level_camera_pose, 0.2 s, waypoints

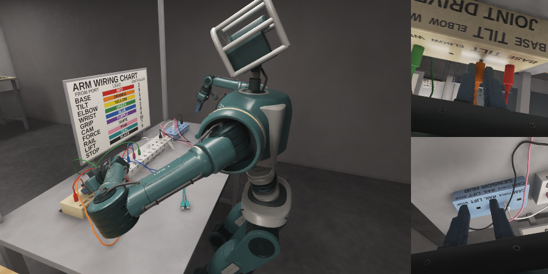R -36 405 1427, -33 94 11, -33 0 -94, 30. L -436 524 706, -73 63 25, -33 0 -94, 13. Base. Camera 598, 1 39 92, 100 -3 0
R491601607467594511467500406030 L391631427427563525467500406013 B500500500

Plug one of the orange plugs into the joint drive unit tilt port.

L391633426428565525467500405000
